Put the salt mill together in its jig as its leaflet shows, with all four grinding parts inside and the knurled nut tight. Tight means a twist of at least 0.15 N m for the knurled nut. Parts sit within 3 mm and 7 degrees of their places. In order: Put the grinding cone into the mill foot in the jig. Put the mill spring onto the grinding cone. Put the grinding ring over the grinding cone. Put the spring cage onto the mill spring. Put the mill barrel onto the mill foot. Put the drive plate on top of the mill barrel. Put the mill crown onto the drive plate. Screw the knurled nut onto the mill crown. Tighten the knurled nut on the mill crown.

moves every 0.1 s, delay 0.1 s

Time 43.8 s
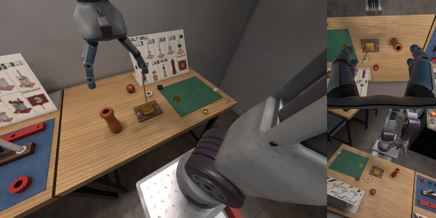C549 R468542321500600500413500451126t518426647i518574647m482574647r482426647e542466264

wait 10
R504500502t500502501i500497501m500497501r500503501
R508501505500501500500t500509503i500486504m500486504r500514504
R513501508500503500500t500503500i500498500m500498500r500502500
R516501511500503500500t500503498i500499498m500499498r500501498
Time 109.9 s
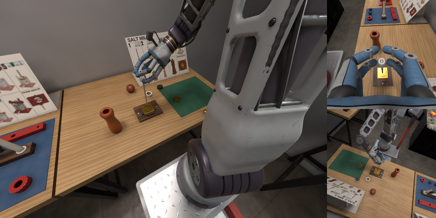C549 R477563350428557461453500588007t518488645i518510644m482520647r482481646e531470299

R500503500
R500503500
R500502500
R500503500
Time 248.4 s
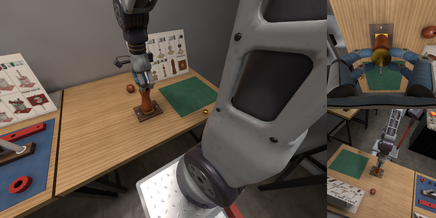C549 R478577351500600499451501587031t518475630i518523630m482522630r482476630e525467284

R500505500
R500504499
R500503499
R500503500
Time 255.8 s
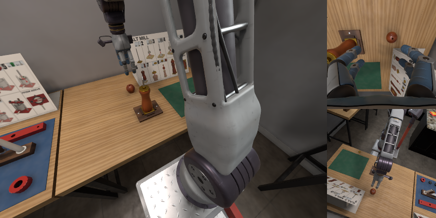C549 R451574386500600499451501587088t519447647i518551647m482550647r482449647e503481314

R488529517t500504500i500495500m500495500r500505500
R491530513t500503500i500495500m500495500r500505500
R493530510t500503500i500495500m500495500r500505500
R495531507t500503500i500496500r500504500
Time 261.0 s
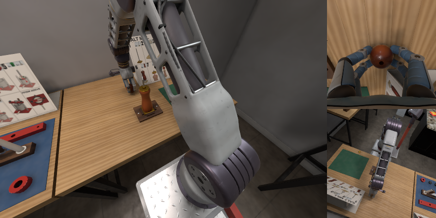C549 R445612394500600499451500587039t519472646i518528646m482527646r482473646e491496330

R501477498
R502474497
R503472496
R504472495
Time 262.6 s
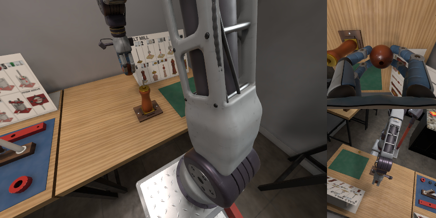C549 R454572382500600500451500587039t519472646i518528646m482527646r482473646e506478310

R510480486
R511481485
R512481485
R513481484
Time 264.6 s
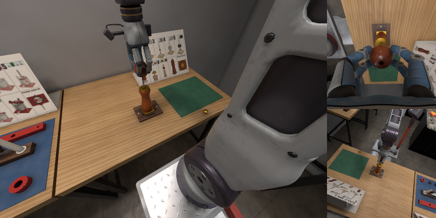C549 R478555351500600499451501587039t519472646i518528646m482527646r482473646e530466277

hold
R500500499
R500501498
R499502498
R499503499
R500504500
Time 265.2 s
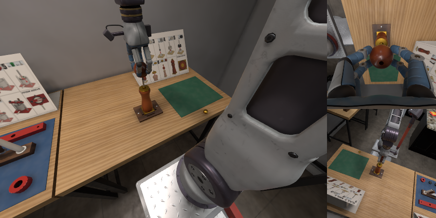C549 R478555350500600499451500587039t519472646i518528646m482527646r482473646e530466276

R500504500
R500505500
R500504500
R501504500
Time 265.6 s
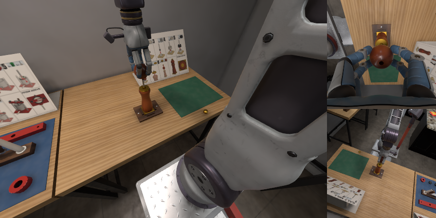C549 R478557350500600499451501587039t519472646i518528646m482527646r482473646e530466277

R501504500
R500504500i501488497m501490498r501509498
R500504500
R500504500
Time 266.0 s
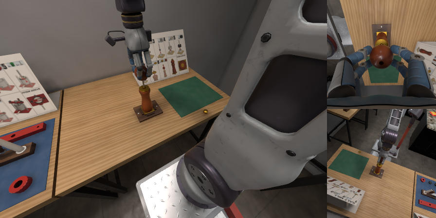C549 R478559350500600499451501587039t519472646i518527646m482527646r482473646e529466277

R500504500
R500504500
R500504499
R500504499
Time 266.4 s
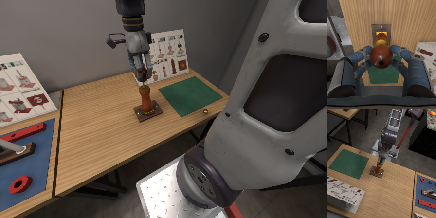C549 R478561350500600499451501587039t519472646i518527646m482527646r482473646e529466278

R500504500
R500504501
R500504500
R500504500
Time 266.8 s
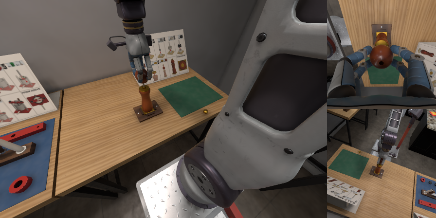C549 R478562350500600499451501587039t519472646i518527646m482527646r482473646e529466278

R500504500
R500505500
R500505499i501488496m501490497r501509498
R500504500i501488496m501490497r501509498
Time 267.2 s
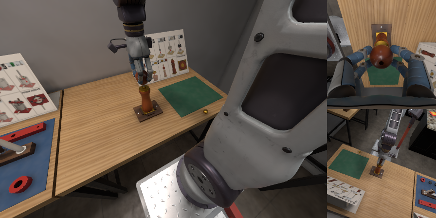C549 R478564350500600499451501587039t519472646i518527646m482527646r482473646e528466279

R500504500i501489497m501490498r501509498
R500504500i501489497m501490498r501510498
R500505499
R500504500
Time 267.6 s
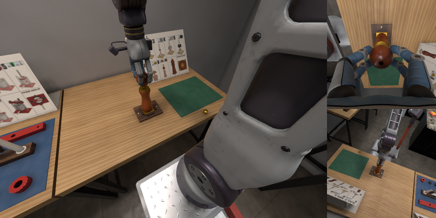C549 R478566350500600499451501587039t519472646i518527646m482527646r482473646e528466279

R500504500
R500504500i501489497m501490498r501510498
R500504499i501489497m501490498r501510498
R500504500i501489497m501490498r501510498
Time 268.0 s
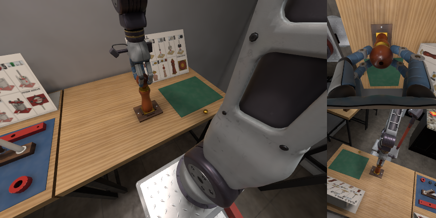C549 R478567350500600499451501587039t519472646i518527646m482527646r482473646e528466280

R499503500i501489497m501490497r501510498
R499503500i501489497m501490497r501510498
R500502499i501489497m501490497r501510498
R500502500i501489497m501490498r501510498
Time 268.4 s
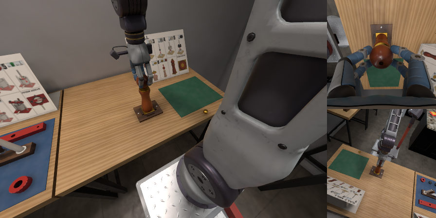C549 R478569350500600499451501587039t519472646i518527646m482527646r482473646e527466280

R500502500i501489497m501490498r501510498
R500503500i501489497m501490498r501510498
Ri501489497m501490498r501510498
R500502500i501489497m501490498r501510498
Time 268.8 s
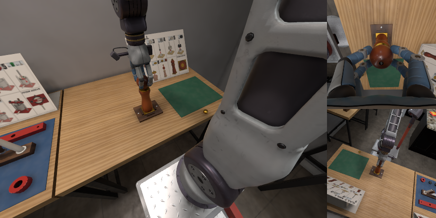C549 R478570350500600499451501587039t519472646i518527646m482527646r482473646e527466281

R500502500i501489497m501490497r501510497
R500503500i501489497m501490497r501510497
R499502499i501489497m502490497r502510497
R499502500i502489497m502490498r502509498
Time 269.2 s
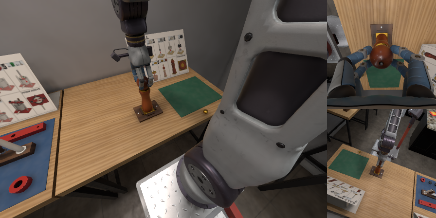C549 R478571350500600499451501587039t519472646i518527646m482527646r482473646e527466281

R500502500i502489497m502490498r502509498
R500503500i502489497m502490498r502509498
R500503500i502489497m502490498r502510498
Ri502489497m502490498r502509498
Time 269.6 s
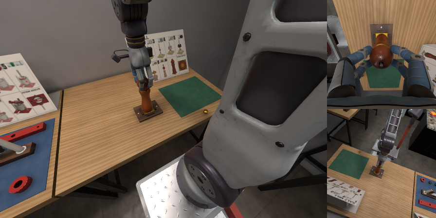C549 R478572350500600499451500587039t519472646i518527646m482527646r482473646e526466282

Ri502489497m502490498r502510498
Ri502489498m502490498r502510498
Ri502489498m502490498r502510498
Ri502489498m502490498r502510498
Ri502489497m502489498r502510498
R500501499i502489497m502489498r502510498
Ri502489497m502490497r502510498
R500502500i502489497m502490497r502510498
R500500500i502489497m502489497r502509498
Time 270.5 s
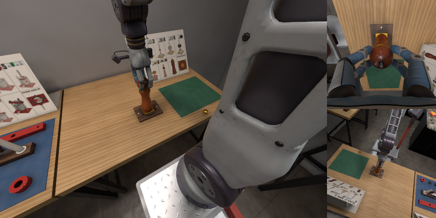C549 R478572350500600500451500587039t519472646i518527646m482527646r482473646e526467282

Ri502489497m502490498r502509498
Ri502489497m502490498r502510498
Ri502489497m502490498r502510498
Rt499508498i502489497m502489497r502510497
Ri502489497m502489497r502510497
Rt499505499i502492498m502492498r502507498
Rt500495503i501505503m501505503r501494503
Rt500474505i501526505m501520504r501479504
Rt500462502i500537502m500539502r500460502
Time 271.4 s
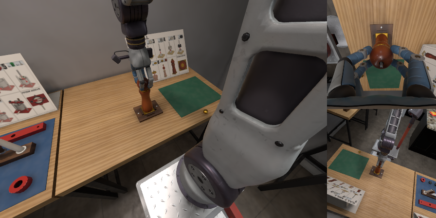C549 R478572350500600499451500587041t518471647i518529647m482529647r482472647e526466282

Rt500465498i500536498m500539498r500461498
Ri500523496r500475496
Rt500490497m500511497
Rt500495498
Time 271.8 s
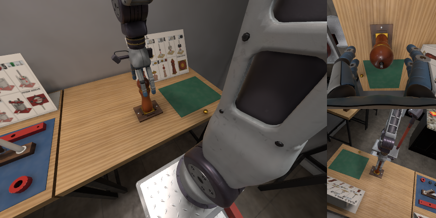C549 R478572350500600499451501587123t518430648i518569648m482570648r482430648e526466282

Ri500502499
R500497500t500501499i500500499m500500499r500500499
R500490500
R500482500t500504500i500498500m500498500r500502500
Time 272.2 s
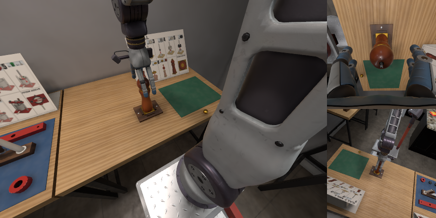C549 R478571350500600499451501587126t518426646i518573647m482573647r482427647e527466281

R501474501t500505502i500494502m500494502r500506502
R502471501t500502500i500499500m500498500r500502500
R503472502t500503500i500497500m500497500r500503500
R506480502500497500500t500503499i500498499m500497499r500503499
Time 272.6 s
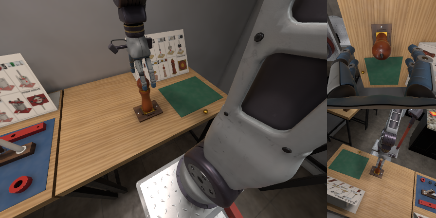C549 R479561350500600500451500587123t518431647i518570647m482569647r482431647e529466277

R511489504500490500500t500503499i500497499m500496499r500503499
R518496505500485500500t500505500i500495500m500494500r500506500
R526499507500483500500t500503500i500496500
R534500507500483500500t500505500i500494500m500494500r500507500
